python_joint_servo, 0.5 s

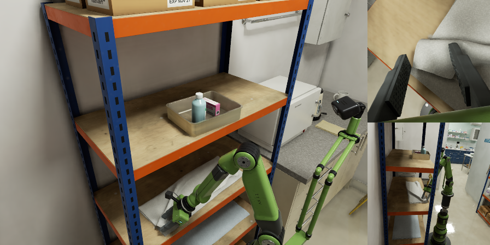R joints -24 17 136 119 24 27, 347 228 981, 43 51 -75, 76 -65 0, 52. Camera -253 595 1875, 67 -54 -50, -63 -78 -1
arm.servo_j([-0.416, 0.302, 2.381, 2.084, 0.424, 0.465])
arm.gripper.move(0.052)

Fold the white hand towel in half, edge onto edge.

arm.servo_j([-0.354, 0.195, 2.324, 1.602, 0.380, 0.965])
